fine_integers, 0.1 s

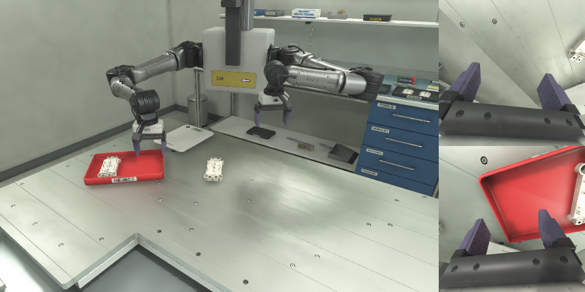R 601 -161 85, 1 0 -100, 35 -94 0, 79. L 402 223 159, 0 0 -100, 41 -91 0, 94. Base. Camera 1424 341 576, -85 -26 -46, -29 96 0
60102,-16090,8457,30869,5633,72,7923,40230,22333,15861,30685,6599,-4,9400,0,0,0

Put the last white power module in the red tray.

58325,-11178,7757,31009,5240,-9,8223,40210,22314,15822,30683,6596,-12,9400,-1,1,0
